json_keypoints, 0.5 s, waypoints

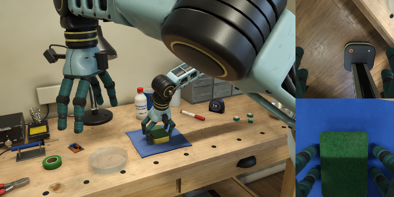R 555 -248 31, 21 -21 -95, -70 -71 0, 77, tips 19 -47 131, 19 47 131, -19 47 131, -19 -47 131. L 527 210 315, 0 0 -100, 0 -100 0, 112, tips 19 66 131, 19 -66 131, -19 -66 131, -19 66 131. Camera 225 620 524, 36 -86 -35, -93 -38 -3
{"right": {"points": [530.0, -223.0, 145.5, 589.5, -213.9, 30.8, 521.0, -282.9, 31.0], "thumb": [18.6, -46.8, 131.1], "index": [18.6, 46.7, 131.3], "middle": [-18.6, 46.9, 131.3], "ring": [-18.6, -46.9, 131.3]}, "left": {"points": [527.4, 209.8, 435.1, 527.2, 144.1, 315.0, 527.2, 275.8, 315.1], "thumb": [18.6, 66.1, 131.0], "index": [18.6, -66.1, 131.0], "middle": [-18.6, -66.1, 131.0], "ring": [-18.6, 66.1, 131.0]}}

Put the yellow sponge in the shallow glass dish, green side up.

{"right": {"points": [529.6, -223.1, 145.5, 583.7, -219.4, 31.0, 526.3, -277.3, 31.0], "thumb": [18.6, -41.3, 131.3], "index": [18.6, 42.3, 131.5], "middle": [-18.6, 42.3, 131.4], "ring": [-18.6, -42.3, 131.5]}, "left": {"points": [527.1, 210.0, 435.1, 527.0, 144.3, 315.0, 527.0, 276.0, 315.1]}}
